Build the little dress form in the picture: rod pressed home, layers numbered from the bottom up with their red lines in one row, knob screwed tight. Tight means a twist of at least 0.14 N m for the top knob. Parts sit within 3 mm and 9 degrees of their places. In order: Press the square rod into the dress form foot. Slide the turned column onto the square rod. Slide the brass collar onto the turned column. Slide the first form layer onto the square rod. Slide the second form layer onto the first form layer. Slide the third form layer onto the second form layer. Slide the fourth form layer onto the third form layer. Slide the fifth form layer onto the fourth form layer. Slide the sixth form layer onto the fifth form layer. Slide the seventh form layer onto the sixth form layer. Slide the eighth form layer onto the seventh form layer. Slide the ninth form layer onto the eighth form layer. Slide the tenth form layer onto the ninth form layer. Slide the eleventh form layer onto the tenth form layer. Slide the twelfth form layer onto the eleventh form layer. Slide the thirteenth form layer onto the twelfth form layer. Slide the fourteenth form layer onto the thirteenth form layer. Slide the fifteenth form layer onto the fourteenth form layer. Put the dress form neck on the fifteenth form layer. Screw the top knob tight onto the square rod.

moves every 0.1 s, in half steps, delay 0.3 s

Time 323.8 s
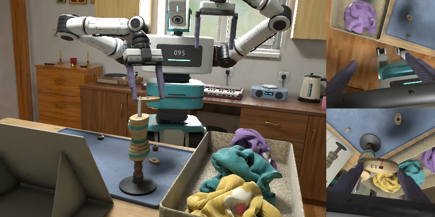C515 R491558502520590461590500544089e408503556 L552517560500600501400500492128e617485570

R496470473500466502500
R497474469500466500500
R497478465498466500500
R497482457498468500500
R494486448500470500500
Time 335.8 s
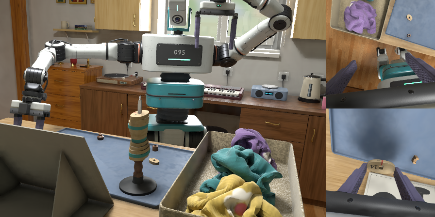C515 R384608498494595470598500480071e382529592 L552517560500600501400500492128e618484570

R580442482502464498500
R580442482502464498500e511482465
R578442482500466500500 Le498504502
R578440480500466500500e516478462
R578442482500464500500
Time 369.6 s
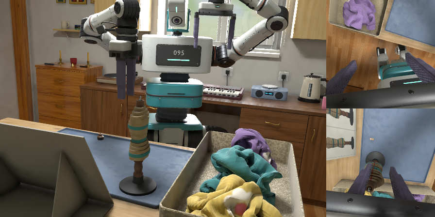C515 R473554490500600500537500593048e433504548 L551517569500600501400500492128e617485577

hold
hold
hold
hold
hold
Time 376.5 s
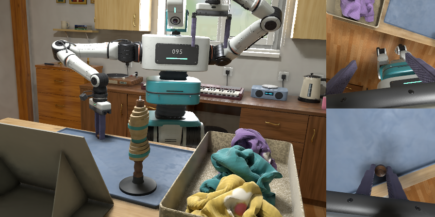C515 R432624581500600500439500579029e378531625 L550517581500600501400500492128e616485591

R527440454500500500500
R533436444
R534436440e515482428
R534438437 Le500500500
R536438435e526474425
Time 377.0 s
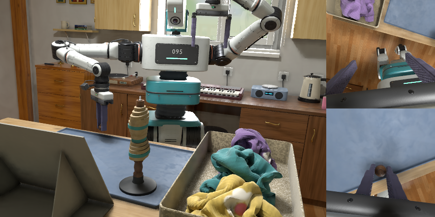C515 R436611574500600500439500579029e379530619 L550517581500600501400500492128e616485591

R538436435 Le498504502
R537434433e535464433
R536436437
R537432433
R540436435
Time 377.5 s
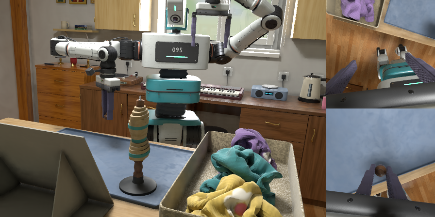C515 R446593556500600500439500580029e385526599 L550517581500600500400500492128e616484591

R542438436
R542440438
R542440436
R543442434
R543444434
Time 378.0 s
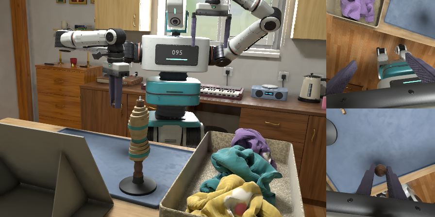C515 R457575538500600501439499580029e397516582 L550517581500600501400500492128e615485591

R542444436
R543446434e573464463
R543448432
R540456435
R535466443
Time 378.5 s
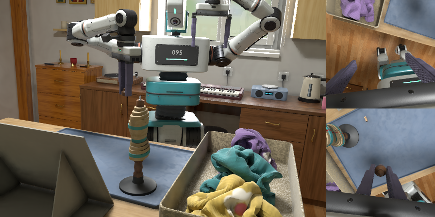C515 R469559521500600501439499579029e415508569 L550517581500600501400500492128e615485591

R532474452
R526482464
R518488474
R509494483
R503498492
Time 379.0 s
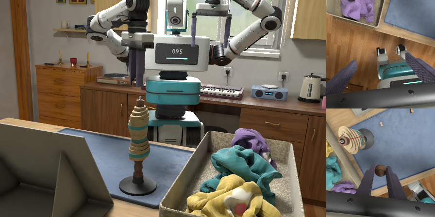C515 R480547505500600501439499579029e437502561 L550517581500600501400500492128e616485591

hold
hold
B505500500
B517500500
B532500500
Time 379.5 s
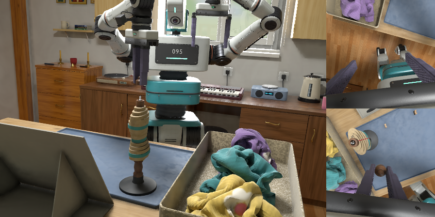C515 R483546501500600500439500579029e443501560 L550517581500600501400500492128e616485591

B542500500
B543500501
B534500501
B517500500
hold
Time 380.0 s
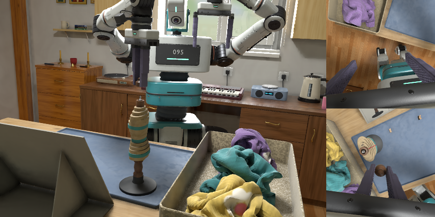C515 R483545489500600500439500580029e444501548 L551517569500600500400500492128e617485579

hold
hold
hold
hold
hold
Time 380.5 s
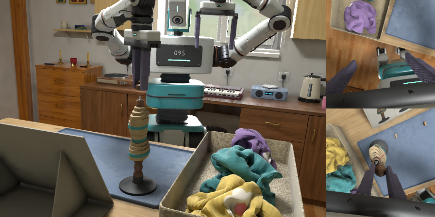C515 R484545480500600500439500579029e445501539 L552517561500600501400500492128e617485570

R500500498
R499502494
R500506488
R500506486
R500508488
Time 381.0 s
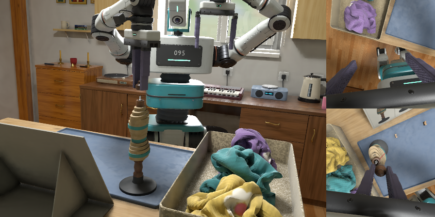C515 R484545480500600500439500579029e445501539 L552517560500600501400500492128e617485570

R500510490
R499510494
R500508498
hold
hold
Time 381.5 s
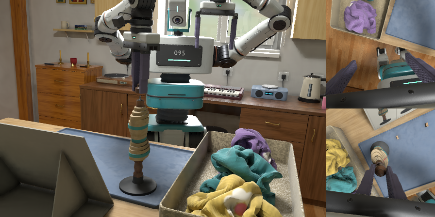C515 R484548476500600500439500579029e448502538 L552517560500600501400500492128e617485570

hold
hold
hold
R500500502
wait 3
R500500498
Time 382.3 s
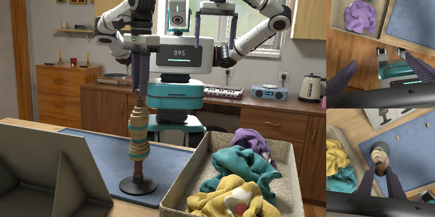C515 R484549476500600500439500579029e448502538 L552517560500600501400500492128e617485570

R503502496
R503502496
hold
R500500498
hold
hold
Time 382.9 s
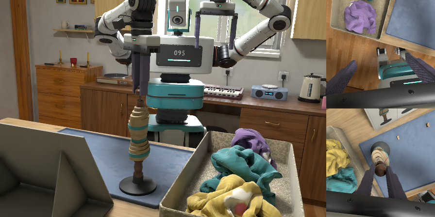C515 R484549476500600500439500579029e448503538 L552517560500600501400500492128e617485570

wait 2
R500502500
R500504500
R500504500
R500504500
hold
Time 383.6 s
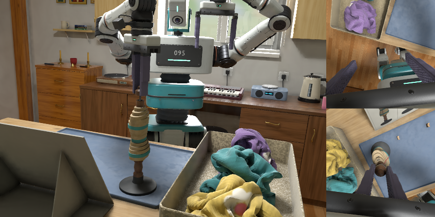C515 R484549476500600500439500579029e449503538 L552517560500600501400500492128e617485570

R500504500
hold
R500504500
R502504500
hold
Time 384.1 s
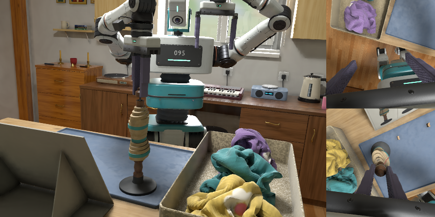C515 R484550476500600500439500579029e448503538 L552517560500600501400500492128e617485570

R500502498
R500504498
hold
R500504500
hold
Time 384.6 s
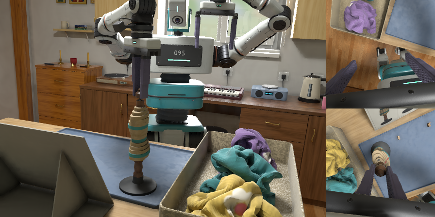C515 R485551476500600500439500579029e448504538 L552517560500600501400500492128e617485570

R500504498
R500506498
R500500500
hold
hold
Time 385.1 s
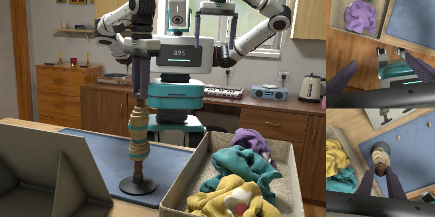C515 R484551476500600500439500579029e448504538 L552517560500600501400500492128e617485570

hold
hold
hold
R502500500500500500504
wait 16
R500500500500504500500
R500500500500516500500
R500500498500526500500
